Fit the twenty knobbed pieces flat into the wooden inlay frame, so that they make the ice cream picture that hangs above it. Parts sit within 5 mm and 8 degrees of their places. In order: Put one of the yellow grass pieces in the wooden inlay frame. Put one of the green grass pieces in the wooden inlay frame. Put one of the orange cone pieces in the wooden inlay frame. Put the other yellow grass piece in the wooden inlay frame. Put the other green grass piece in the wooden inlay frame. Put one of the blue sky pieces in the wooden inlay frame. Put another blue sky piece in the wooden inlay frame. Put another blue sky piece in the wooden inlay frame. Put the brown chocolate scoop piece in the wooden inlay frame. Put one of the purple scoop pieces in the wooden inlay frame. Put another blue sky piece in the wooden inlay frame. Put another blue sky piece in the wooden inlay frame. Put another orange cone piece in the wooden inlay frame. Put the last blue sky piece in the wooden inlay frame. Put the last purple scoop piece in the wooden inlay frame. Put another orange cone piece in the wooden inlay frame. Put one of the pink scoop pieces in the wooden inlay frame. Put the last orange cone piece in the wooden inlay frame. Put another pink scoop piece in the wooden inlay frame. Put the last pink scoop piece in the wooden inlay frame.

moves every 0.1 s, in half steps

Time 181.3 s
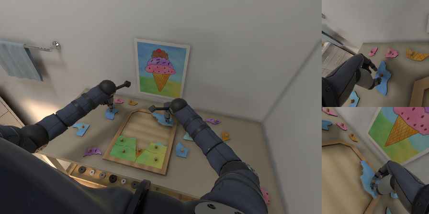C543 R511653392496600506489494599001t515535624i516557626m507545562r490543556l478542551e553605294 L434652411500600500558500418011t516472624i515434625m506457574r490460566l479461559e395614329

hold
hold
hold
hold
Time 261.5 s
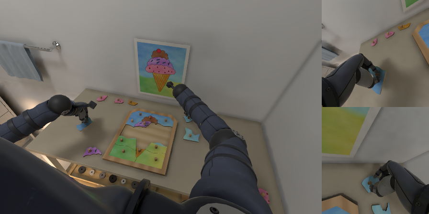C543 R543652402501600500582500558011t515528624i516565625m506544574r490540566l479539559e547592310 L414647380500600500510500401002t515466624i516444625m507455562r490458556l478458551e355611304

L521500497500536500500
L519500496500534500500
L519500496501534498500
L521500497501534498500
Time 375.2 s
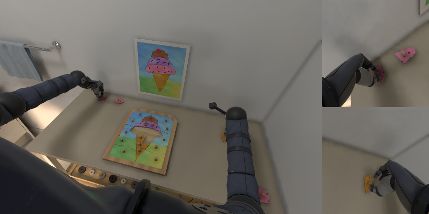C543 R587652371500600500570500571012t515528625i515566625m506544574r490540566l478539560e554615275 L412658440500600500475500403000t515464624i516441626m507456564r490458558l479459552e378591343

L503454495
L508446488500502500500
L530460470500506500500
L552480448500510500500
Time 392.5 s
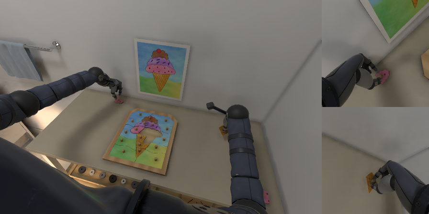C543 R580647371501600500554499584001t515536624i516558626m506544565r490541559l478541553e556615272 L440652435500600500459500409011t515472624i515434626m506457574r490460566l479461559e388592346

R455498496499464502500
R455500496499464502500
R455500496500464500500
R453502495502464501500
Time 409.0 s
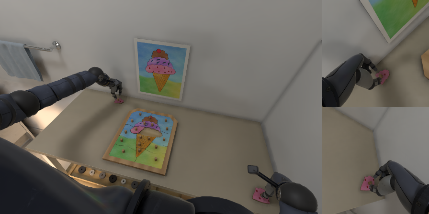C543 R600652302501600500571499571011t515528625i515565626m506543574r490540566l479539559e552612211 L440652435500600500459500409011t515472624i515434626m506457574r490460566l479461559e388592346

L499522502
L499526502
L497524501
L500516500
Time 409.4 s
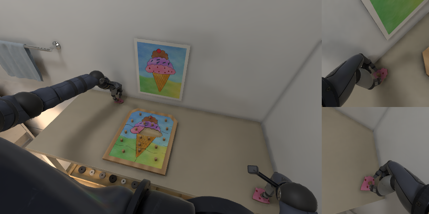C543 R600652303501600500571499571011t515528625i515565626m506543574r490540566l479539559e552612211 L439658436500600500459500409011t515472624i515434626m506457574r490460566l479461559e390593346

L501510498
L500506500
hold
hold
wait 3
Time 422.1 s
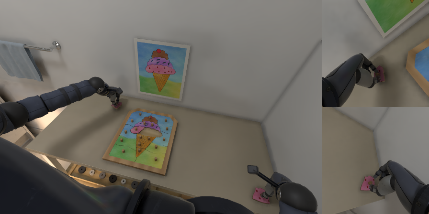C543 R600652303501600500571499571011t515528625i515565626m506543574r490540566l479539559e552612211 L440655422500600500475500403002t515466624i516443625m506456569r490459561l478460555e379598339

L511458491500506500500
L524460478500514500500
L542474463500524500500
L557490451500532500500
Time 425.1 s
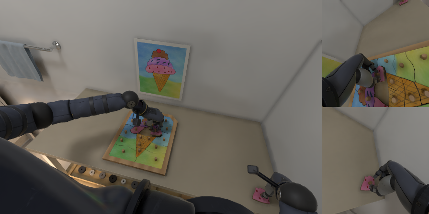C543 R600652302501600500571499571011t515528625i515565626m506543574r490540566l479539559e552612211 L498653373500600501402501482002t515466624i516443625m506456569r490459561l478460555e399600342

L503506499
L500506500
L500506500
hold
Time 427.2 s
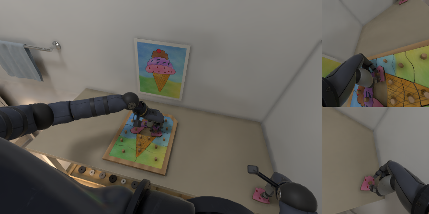C543 R600652302501600500571499571011t515528625i515565626m506543574r490540566l479539559e552612211 L498655372500600501402501482002t515466624i516443625m506456569r490459561l478460555e400600342

L497504501
L500506500
L500506500
L500508500
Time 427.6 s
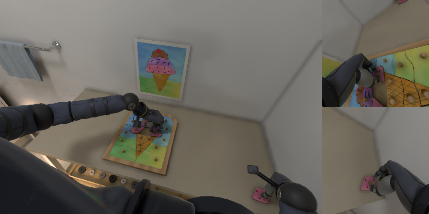C543 R600652303501600500571499571011t515528625i515565626m506543574r490540566l479539559e552612211 L498656372500600501402501482002t515466624i516443625m506456569r490459561l478460555e400601341

L500506500
hold
L500500500
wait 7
L501500498501502498500
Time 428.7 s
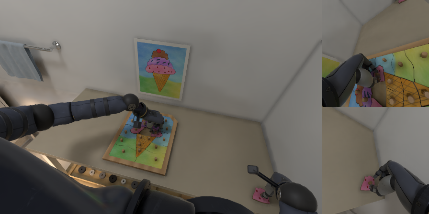C543 R600652302501600500571499571011t515528625i515565626m506543574r490540566l479539559e552612211 L498657372500600501402501482002t515466624i516443625m506456569r490459561l478460555e400601341

hold
L500500500500500500500
hold
hold
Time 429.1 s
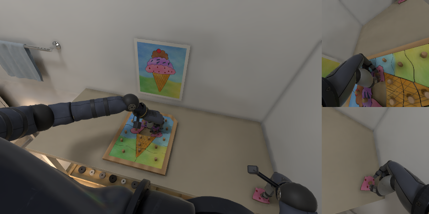C543 R600652302501600500571499571011t515528625i515565626m506543574r490540566l479539559e552612211 L498657372501600502402501482001t515466624i516443625m506456569r490459561l478460555e400601341

hold
hold
hold
Lt502496499m500500499
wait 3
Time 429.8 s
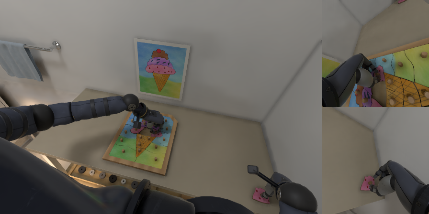C543 R600652302501600500571499571011t515528625i515565626m506543574r490540566l479539559e552612211 L498657372501600502402501482002t516466624i516443625m506456568r490459561l478460555e400601341

hold
L501498498
hold
Lt500496499
hold
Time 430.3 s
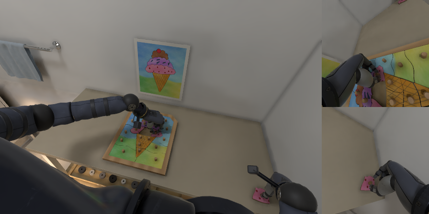C543 R600652302501600500571499571011t515528625i515565626m506543574r490540566l479539559e552612211 L498656372501600501402501482002t516466624i516443625m506456568r490459561l478460555e400601341

hold
hold
hold
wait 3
Lt500498500i500502500
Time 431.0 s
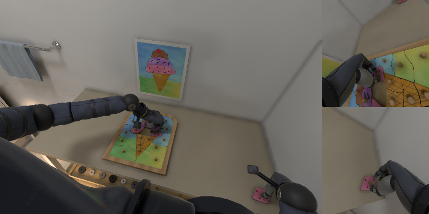C543 R600652302501600500571499571011t515528625i515565626m506543574r490540566l479539559e552612211 L498656372501600502402501482002t516466624i516443625m506456568r490459561l478460555e400601341

Lt501500500i500501500
Lt500501500i500499500
Lt500503500i500497500
Lt500504500i500496500
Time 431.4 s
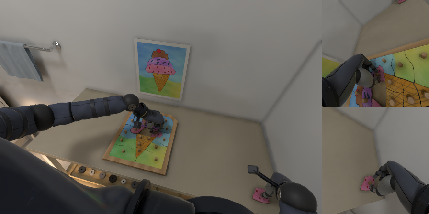C543 R600652302501600500571499571011t515528625i515565626m506543574r490540566l479539559e552612211 L498656372501600502402501482005t516468624i516441626m506456568r490459561l478460555e400601341

Lt500505500i499493500m500500502r500500501l500500501
Lt500503500r500500502l500500502
Lm500500502r500501504
Lm500500502l500500502
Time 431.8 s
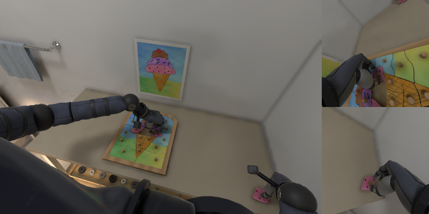C543 R600652302501600500571499571011t515528625i515565626m506543574r490540566l479539559e552612211 L498656372501600502402501482011t516472624i515435626m506456570r490460564l478460557e400601341

Lt499500500m500500502
Lm500500502r500500502l501501502
Lm500500502
hold
Lm500500502
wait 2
L500488500
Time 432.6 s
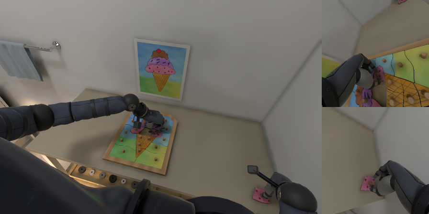C543 R600652302501600500571499571011t515528625i515565626m506543574r490540566l479539559e552612211 L498656372501600502402501482012t515472624i515434626m507456574r490460566l479461559e400601341

L500472500
L499456502
L499448502e493476517
L500464500
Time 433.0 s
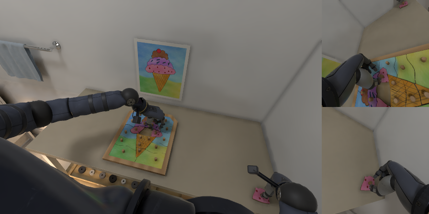C543 R600652302501600500571499571011t515528625i515565626m506543574r490540566l479539559e552612211 L498648372501600502402501482012t515472624i515434626m507456574r490460566l479461559e399598343

hold
hold
hold
L488498507500496500500t500507500i500492500
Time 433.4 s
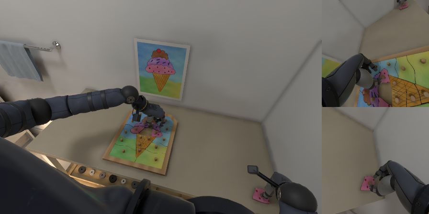C543 R600652303501600500571499571011t515528625i515565626m506543574r490540566l479539559e552612211 L498646372501600501402501482012t515472624i515434626m507456574r490460566l479461559e398597344

L473494515500492500500t500516500i500484500
L457492524500486500500t500523500i500477500
L444490533500482500500t500527500i500474500
L431488538500480500500t500524499i500478499
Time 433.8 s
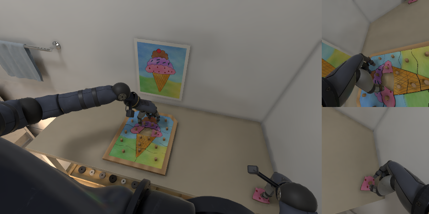C543 R600652303501600500571499571011t515528625i515565626m506543574r490540566l479539559e552612211 L488644378501600502404501471053t515499625i515406626m507456574r490460566l479461559e391596343

L423488543500478500500t501516499i501484498
L421486546500476500500t500509498i500492498
L421484546497474501500t500504499
L421484546497474501500
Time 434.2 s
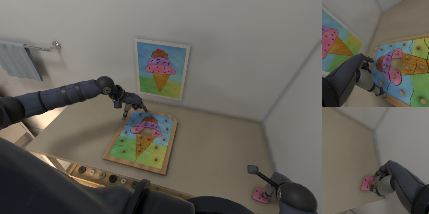C543 R600652302501600500571499571011t515528625i515565626m506543574r490540566l479539559e552612211 L470641388501600501412501453071t515512623i515395624m507456574r490460566l479461559e379594342

L421484546500476500500
L421484546500476500500
L422486544500476500500e457478493
L422486544499476502500
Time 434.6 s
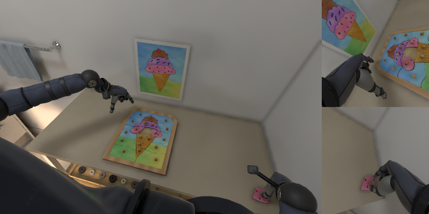C543 R600652302501600500571499571011t515528625i515565626m506543574r490540566l479539559e552612211 L453638398500600501422501438072t515512623i515394624m507456574r490460566l479461559e368590339

L422484544499476502500
L421486546500474500500
L421488546500474500500
L421486546500476500500
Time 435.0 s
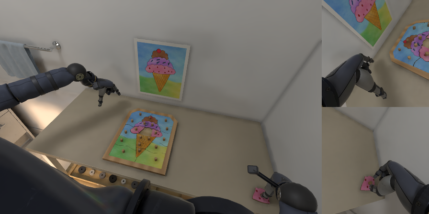C543 R600652302501600500571499571011t515528625i515565626m506543574r490540566l479539559e552612211 L436635409500600500435501424072t515512623i515394624m507456574r490460566l479461559e361587337

L422484544500476500500
L430486540499478502500
L441488535499482502500
L456490526500486500500
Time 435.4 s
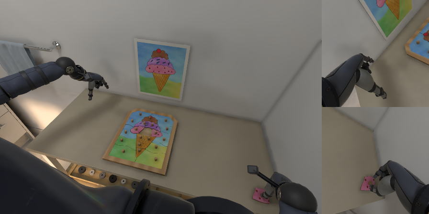C543 R600652303501600500571499571011t515528625i515565626m506543574r490540566l479539559e552612211 L421632417500600500448500415072t515512623i515394624m507456574r490460566l479461559e357584336

L469492518500490500500
L484496509502494501500
hold
hold
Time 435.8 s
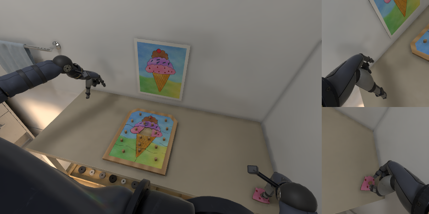C543 R600652302501600500571499571011t515528625i515565626m506543574r490540566l479539559e552612211 L418631419500600500451500413072t515512623i515394624m507456574r490460566l479461559e356583335

L500500500
R500502500
R503510499
R506520499
R506524499
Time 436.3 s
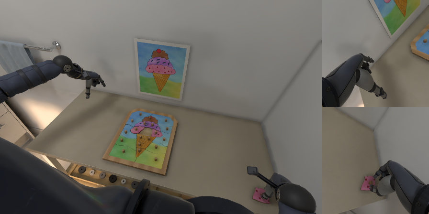C543 R600654302501600500571499571011t515528625i515565626m506543574r490540566l479539559e551612211 L418631419500600500451500413072t515512623i515394624m507456574r490460566l479461559e356583335

R503522499
R500516500
R500512500
hold
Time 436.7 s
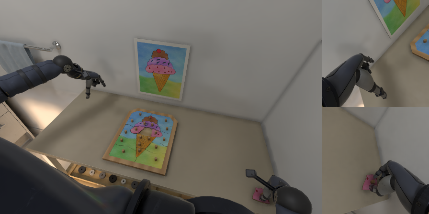C543 R601658302501600500571499571011t515528625i515565626m506543574r490540566l479539559e550613212 L418631419500600500451500413072t515512623i515394624m507456574r490460566l479461559e356583335

hold
hold
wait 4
Rt500506500i501494500
hold
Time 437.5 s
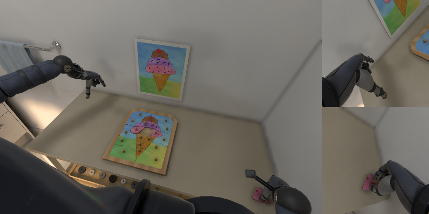C543 R601658302501600500571499571008t515531625i516563626m506543574r490540566l479539559e550613212 L418631419500600500451500413072t515512623i515394624m507456574r490460566l479461559e356583335

Rt500506500i501493500
Rt500505500i501493500
Rt499505500i500494500
Rt500503499i500496499
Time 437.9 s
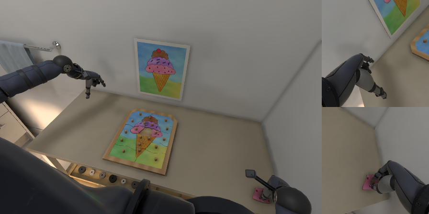C543 R601658302501600500571499571001t515534625i516558627m506543574r490540566l479539559e550613212 L418631419500600500451500413072t515512623i515394624m507456574r490460566l479461559e356583335

Rt500505498i500494498m500500498r500500498l500500499
Ri501495497m500500497r500500497l500500497
Rt501506498m500500497
Rt501505498m500500497r500500497
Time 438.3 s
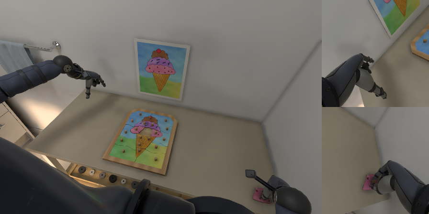C543 R601658302501600500571499571001t515535624i516558625m506543571r490540563l479540557e550613212 L418631419500600500451500413072t515512623i515394624m507456574r490460566l479461559e356583335

Rm500500497r500501498l500501498
hold
hold
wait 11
R500496500
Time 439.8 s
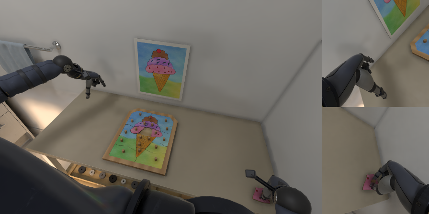C543 R601658302501600500571499571001t515534624i516558625m506543569r490541561l478541555e550613212 L418631419500600500451500413072t515512623i515394624m507456574r490460566l479461559e356583335

R500492500
R500488500
R500486500
hold
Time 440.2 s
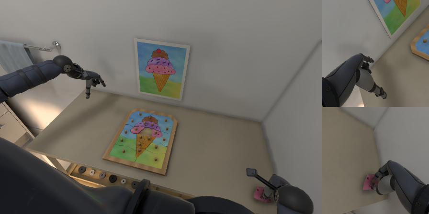C543 R601656302501600500571499571001t515534624i516558625m506543569r490541561l478541555e551613211 L418631419500600500451500413072t515512623i515394624m507456574r490460566l479461559e356583335

hold
hold
hold
hold
R500484500
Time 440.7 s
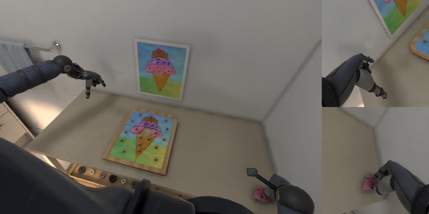C543 R601655302501600500571499571001t515534624i516558625m506543569r490541561l478541555e551612211 L418631419500600500451500413072t515512623i515394624m507456574r490460566l479461559e356583335

R499470502
R487462508
R472462517
R447472532
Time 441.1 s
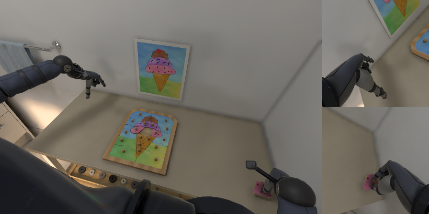C543 R596647305501600500571499571001t515534624i516558625m506543569r490541561l478541555e552612212 L418631419500600500451500413072t515512623i515394624m507456574r490460566l479461559e356583335

R429488544
R421498550499498502500
R420500552
R421500550
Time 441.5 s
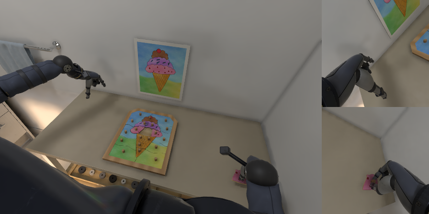C543 R579647316501600500570500571001t515534624i516557625m506543569r490541561l478541555e549618220 L418631419500600500451500413072t515512623i515394624m507456574r490460566l479461559e356583335

R420498548
R420500548500498500500
R419502549
R421502550499498502500
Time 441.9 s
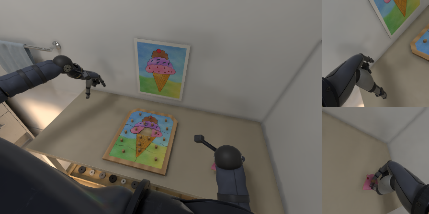C543 R561647327501600500569500572001t515534624i516557625m506543569r490541561l478541555e543624231 L418631419500600500451500413072t515512623i515394624m507456574r490460566l479461559e356583335

R422500551e473520559
R423500550e470518559
R422500549e464518558
R421500550
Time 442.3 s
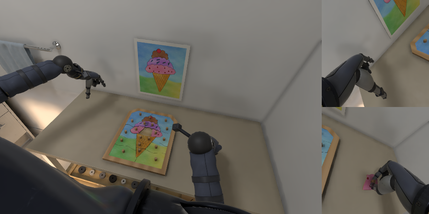C543 R544647338500600499569500572001t515534624i516557625m506543569r490541561l478541555e536629245 L418631419500600500451500413072t515512623i515394624m507456574r490460566l479461559e356583335

R421500550500498500500
R421500550e474504560
R421500550e492496562
R422500549e506490567
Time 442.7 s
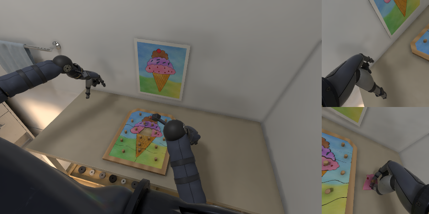C543 R526647350501600499569500573001t515534624i516557625m506543569r490541561l478541555e530630258 L418631419500600500451500413072t515512623i515394624m507456574r490460566l479461559e356583335

R423500547501498503500e508486570
R423500547499498502500e486488568
R422498549e459490562
R419498549e445490557
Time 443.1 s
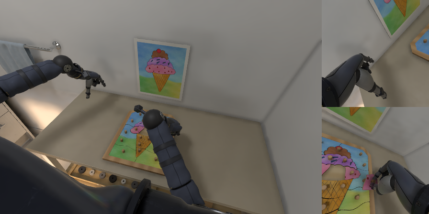C543 R509647361500600498568501573001t515534624i516557625m506543569r490541561l478541555e527627273 L418631419500600500451500413072t515512623i515394624m507456574r490460566l479461559e356583335

R420500548e443490553
R422502549501498503500e448486552
R425504548e468476558
R433510542500498500500e489470560
